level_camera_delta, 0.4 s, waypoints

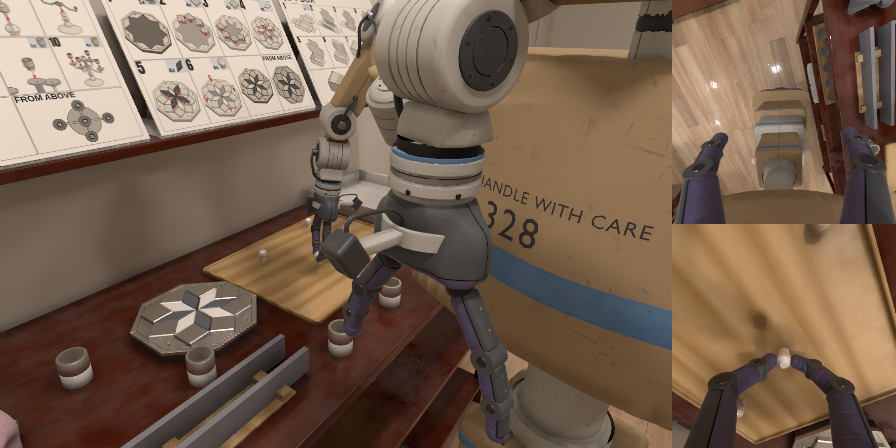R -35 473 916, -13 99 -4, 30 0 -95, 13, tips 0 -15 146, 0 14 146. L 66 244 279, 0 100 0, -64 0 77, 126, tips 0 75 146, 0 -74 147. Base. Camera 1276, 0 40 92, 100 -1 0

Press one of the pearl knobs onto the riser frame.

R487473481500487500487t500506498i500490496 L500500500500500500500 B500500500
